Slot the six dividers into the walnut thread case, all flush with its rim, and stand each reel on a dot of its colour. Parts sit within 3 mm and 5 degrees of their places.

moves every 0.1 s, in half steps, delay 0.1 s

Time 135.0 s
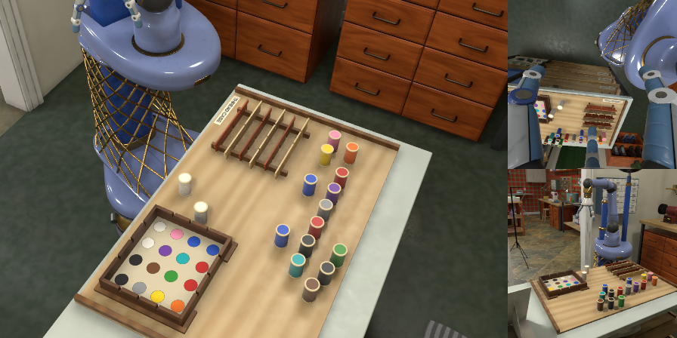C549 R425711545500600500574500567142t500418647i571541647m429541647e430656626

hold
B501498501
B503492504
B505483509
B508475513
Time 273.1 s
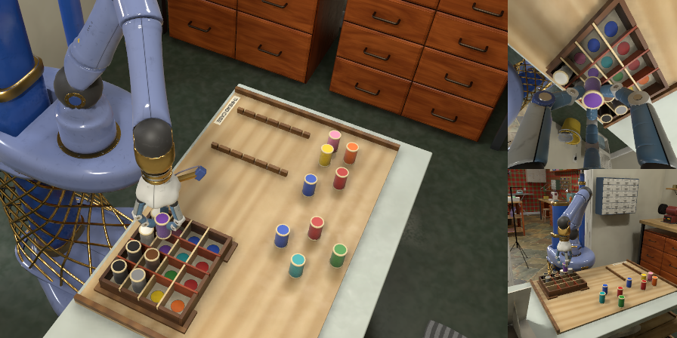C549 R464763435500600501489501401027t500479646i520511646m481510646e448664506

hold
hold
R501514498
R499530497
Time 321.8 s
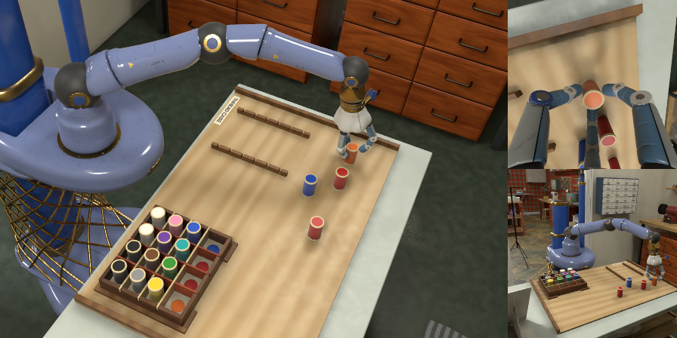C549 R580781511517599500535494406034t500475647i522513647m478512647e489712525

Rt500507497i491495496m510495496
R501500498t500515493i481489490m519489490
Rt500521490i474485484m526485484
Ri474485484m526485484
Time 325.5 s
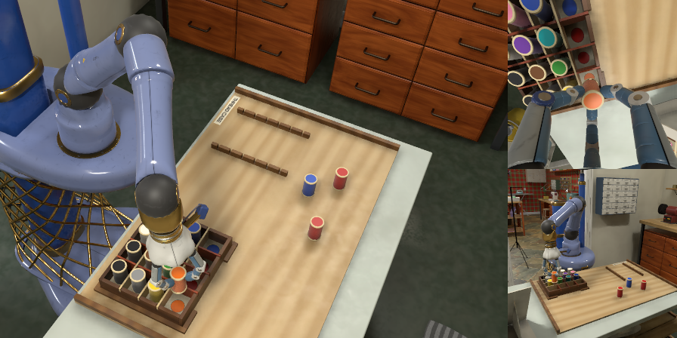C549 R475762401510600501535497406027t500478645i519511645m481510645e456677478

hold
R500500500
hold
hold
R500500500
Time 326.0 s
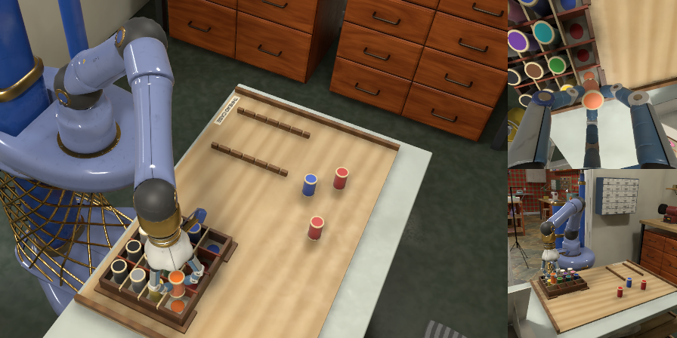C549 R475764400510600500535497406027t500478645i519511645m481510645e456678477

hold
R498502499
R497514497503500499500
R497528497
R497542495501500498500
R499548497501500496500e511518487
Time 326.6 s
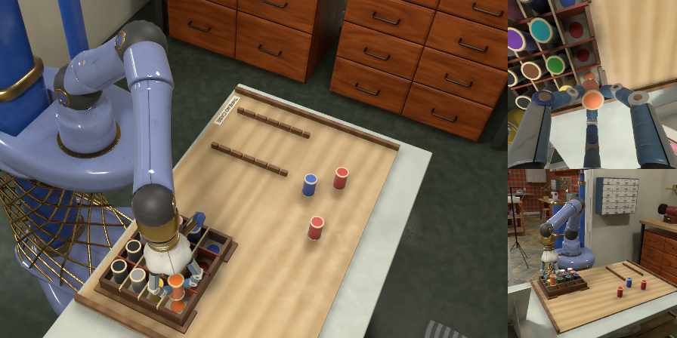C549 R475767399510599501535498406027t500478645i519511645m481510645e456679476

R498544499
R499538502
R499526502
R499518502t500514494i482489491m518491491
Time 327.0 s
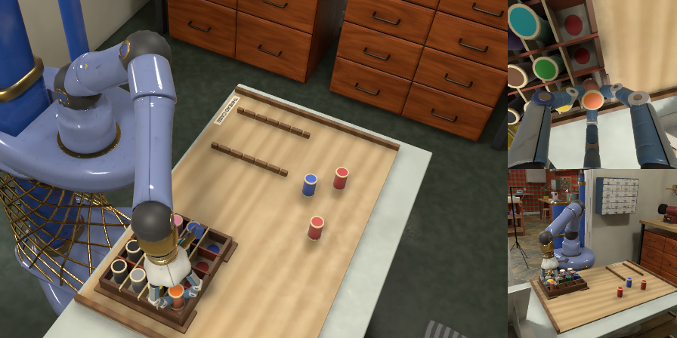C549 R474777399512599502535498406027t500478645i519511645m481510645e458683473

R499512502t500505498i494496497m506497497
R498506499t500499500i501500500m499500500
Rt500499500m499500500
R500504500t500498500i501501500m499501500
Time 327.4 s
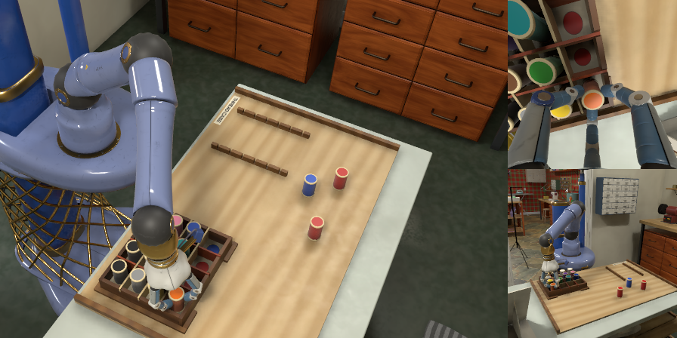C549 R474779399512599502535497406029t500477646i521511646m481511646e459683472

R500502500t500498500i501501500m498501500
Rt500496500i503502500m496502500
Rt500497500
Rt500498500m497502500
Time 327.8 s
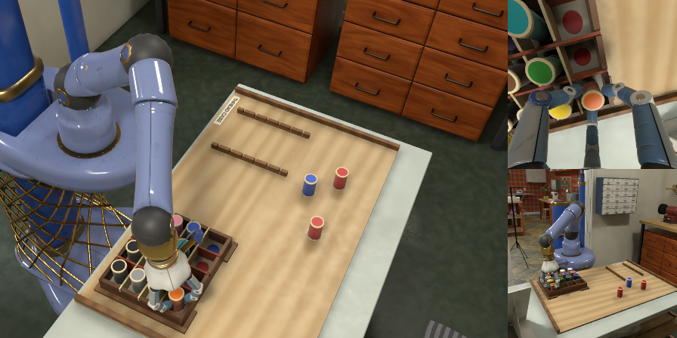C549 R474780399512599502535498406035t500474646i522513646m478512646e459683472

Rt500498500i502501500
R500498500m498502501
R502496501
R502490501t500499501i501501501
